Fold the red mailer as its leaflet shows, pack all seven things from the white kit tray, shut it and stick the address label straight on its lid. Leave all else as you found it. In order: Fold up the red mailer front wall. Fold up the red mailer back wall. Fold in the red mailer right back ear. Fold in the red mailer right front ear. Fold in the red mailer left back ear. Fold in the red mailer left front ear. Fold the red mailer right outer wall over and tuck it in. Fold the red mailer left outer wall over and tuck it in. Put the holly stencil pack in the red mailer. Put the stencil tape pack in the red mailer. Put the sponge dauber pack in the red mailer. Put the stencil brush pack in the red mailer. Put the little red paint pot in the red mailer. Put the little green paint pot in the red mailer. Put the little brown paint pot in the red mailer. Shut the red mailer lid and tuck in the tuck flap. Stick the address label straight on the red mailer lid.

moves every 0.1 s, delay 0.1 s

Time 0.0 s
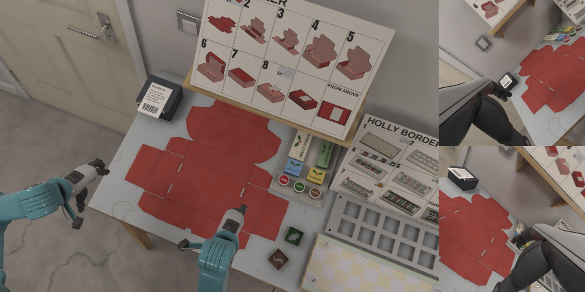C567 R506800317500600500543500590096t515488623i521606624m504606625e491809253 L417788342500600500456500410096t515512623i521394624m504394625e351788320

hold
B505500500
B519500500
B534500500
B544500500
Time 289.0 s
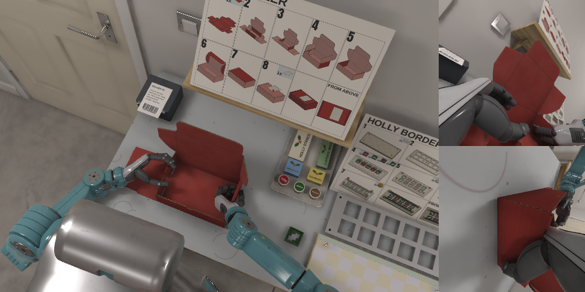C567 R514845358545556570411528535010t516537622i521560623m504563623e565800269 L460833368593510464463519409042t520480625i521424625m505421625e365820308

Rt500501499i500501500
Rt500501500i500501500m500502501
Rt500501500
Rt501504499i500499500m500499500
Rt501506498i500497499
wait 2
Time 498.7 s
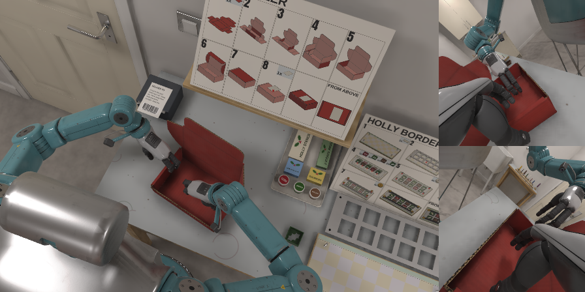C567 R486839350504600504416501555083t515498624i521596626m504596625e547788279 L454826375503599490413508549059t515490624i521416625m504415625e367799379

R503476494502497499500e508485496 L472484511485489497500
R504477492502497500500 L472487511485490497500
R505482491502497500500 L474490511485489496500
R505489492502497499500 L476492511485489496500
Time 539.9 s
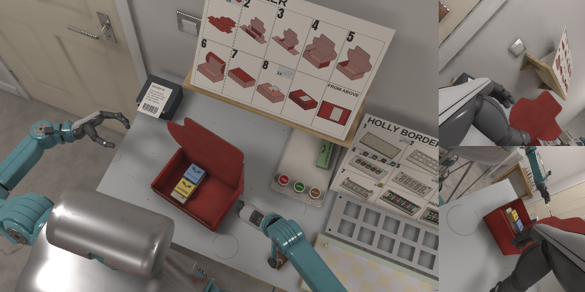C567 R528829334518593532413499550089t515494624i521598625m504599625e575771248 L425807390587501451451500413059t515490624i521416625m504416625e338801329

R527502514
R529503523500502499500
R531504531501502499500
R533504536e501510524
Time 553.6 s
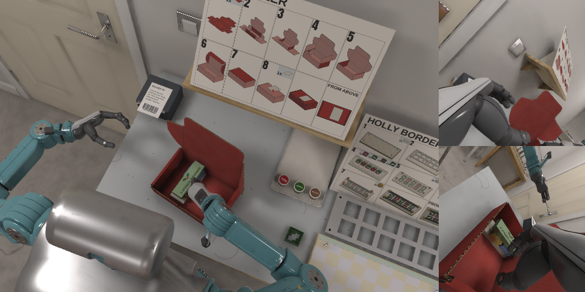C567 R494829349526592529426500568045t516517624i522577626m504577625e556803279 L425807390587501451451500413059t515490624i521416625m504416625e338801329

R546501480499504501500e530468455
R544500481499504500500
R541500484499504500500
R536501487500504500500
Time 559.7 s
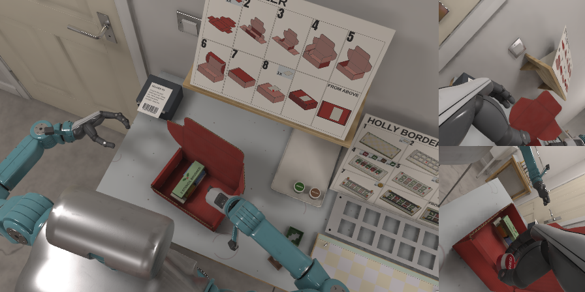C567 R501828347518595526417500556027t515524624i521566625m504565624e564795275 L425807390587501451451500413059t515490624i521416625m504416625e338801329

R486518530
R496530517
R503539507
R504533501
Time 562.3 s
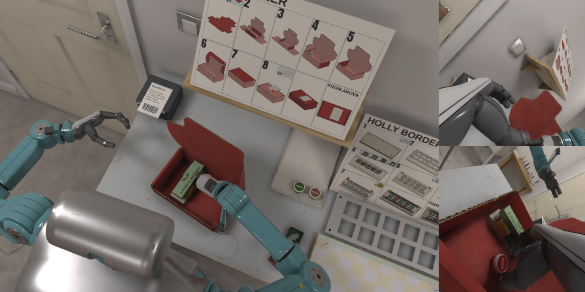C567 R495839360518595527417500556044t515517625i521576626m504576625e556803283 L425807390587501451451500413059t515490624i521416625m504416625e338801329

R504472472
R513484470500501500500
R525494471499503501500
R535498474498504501500
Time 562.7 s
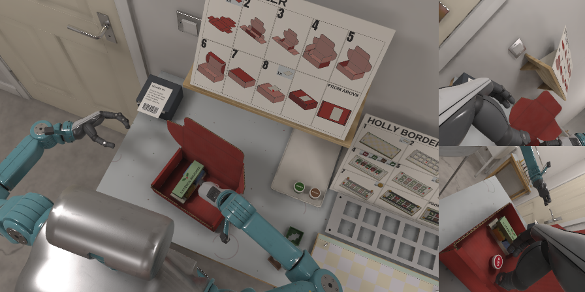C567 R499829349518595527418500557044t515517625i521576626m505576625e561798278 L425807390587501451451500413059t515490624i521416625m504416625e338801329

R542500475498505501500
R546501475499505501500
R546501476499505501500
R544501478498505501500
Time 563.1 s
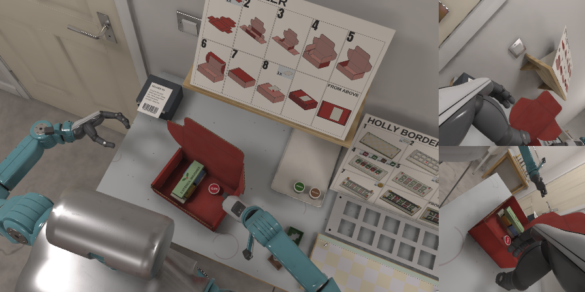C567 R517829338518595524422499563044t515517625i521576626m505576625e571787259 L425807390587501451451500413059t515490624i521416625m504416625e338801329

R540501484498506502500
R537502493498508502500
R537503505497509502500
R540505519497510502500
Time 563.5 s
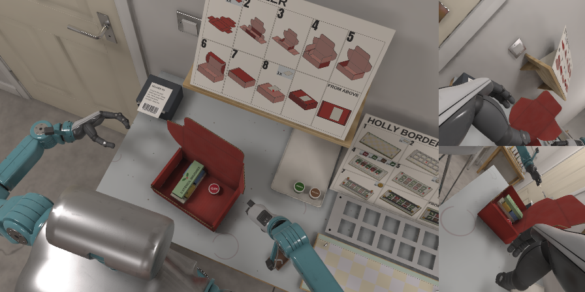C567 R533830333518597519429499570044t515517625i521576626m505576625e574772245 L425807390587501451451500413059t515490624i521416625m504416625e338801329

R542507530497511503500
R542510536497512503500e500514525
R537512537498509502500
R530514536499506500500
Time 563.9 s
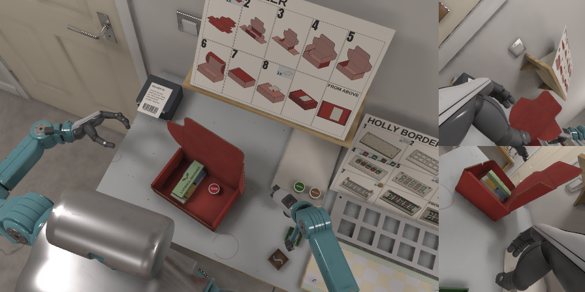C567 R551833345516598512441499581044t515517625i521576626m505576625e575775251 L425807390587501451451500413059t515490624i521416625m504416625e338801329

R525518535
R523523535500501499500
R517521527
R508511514
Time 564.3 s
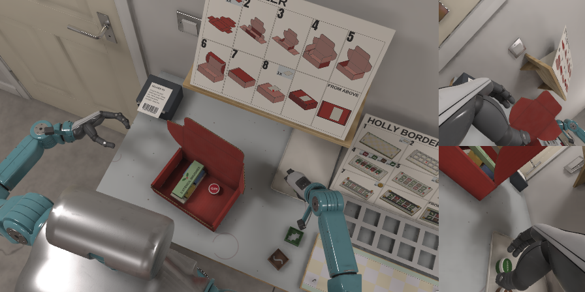C567 R561841360516598511444500583044t515517625i521576626m505576625e572783264 L425807390587501451451500413059t515490624i521416625m504416625e338801329

hold
hold
R499500500500500500500
R500500500
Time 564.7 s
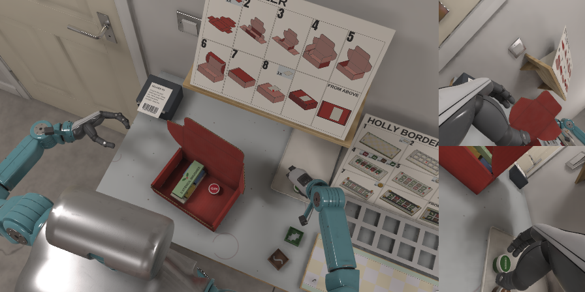C567 R562843362516598511444500583044t515517625i521576626m505576625e571785268 L425807390587501451451500413059t515490624i521416625m504416625e338801329

R500500500
R500501500
R500506500
R501511501
R501510501
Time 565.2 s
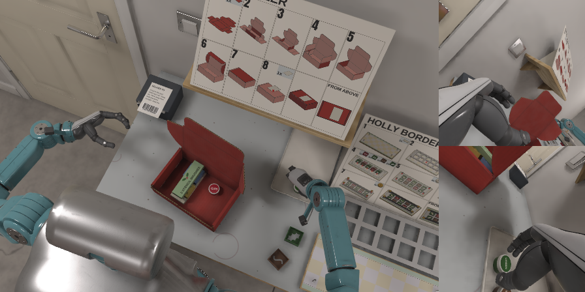C567 R562844362516598511444500583044t515517625i521576626m505576625e571786268 L425807390587501451451500413059t515490624i521416625m504416625e338801329

R501507501
R500504501
hold
hold
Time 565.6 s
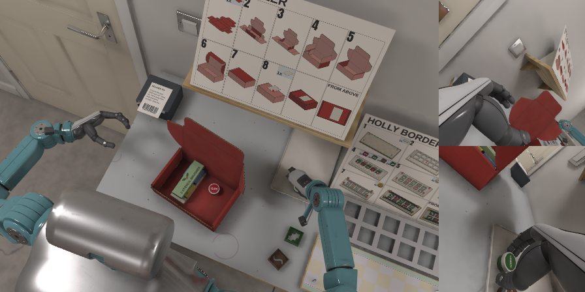C567 R563847362516598511444500583044t515517625i521576626m505576625e570787269 L425807390587501451451500413059t515490624i521416625m504416625e338801329

hold
Rt500506500i500494500m500495500
hold
Ri500494500m500495500
Rt500505500i500494500m500495500
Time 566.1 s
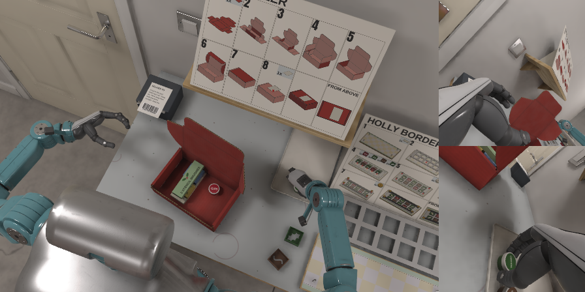C567 R563847362516598511444500583035t515522625i521571626m505572625e570787269 L425807390587501451451500413059t515490624i521416625m504416625e338801329

Rt500505500i500494500m500495500
Rt500500499i500498500m500495500
Rm500495500
Rt500506499i500495499m499500500
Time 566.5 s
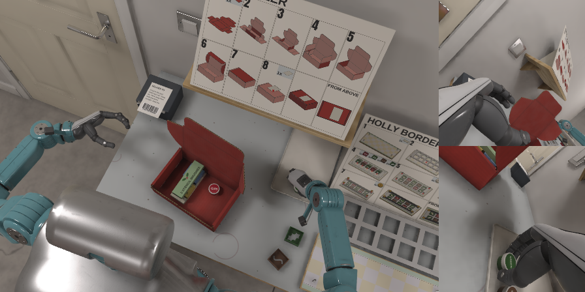C567 R563847362516598511444500583030t515522625i521568626m505567625e570787269 L425807390587501451451500413059t515490624i521416625m504416625e338801329

Rt501513498i500491498m500500499
Rt501515498i500491498m500499499
Rm500497499
R500499500
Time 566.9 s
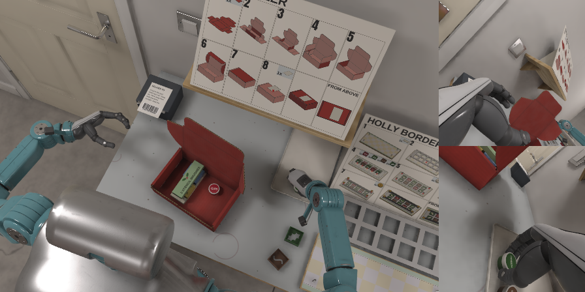C567 R563847362516598511444500583027t515525624i521567626m504567625e570787269 L425807390587501451451500413059t515490624i521416625m504416625e338801329

R500496499i499490497
R499491499t501511497
R497480496500499500500
R493471492500497500500
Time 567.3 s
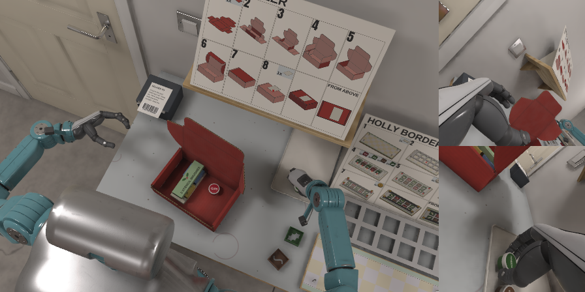C567 R562844362516598511444500583027t515525624i521567626m504567625e570786268 L425807390587501451451500413059t515490624i521416625m504416625e338801329

R486471482500496500500
R477477473500495500500
R471483468500494500500t501514497i500490497
R468487466500493501500t501515497i500489497m500496499
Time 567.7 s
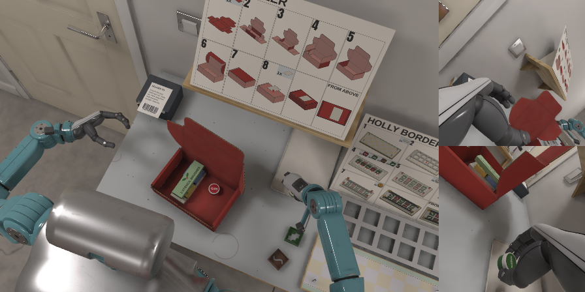C567 R555833353516598512439500579027t515524624i521566626m504567625e573781261 L425807390587501451451500413059t515490624i521416625m504416625e338801329

R466490464499492501500t502517496i499488496m501496498
R465492463499492501500i499488497
R465494465499492500500
R465495469500493500500
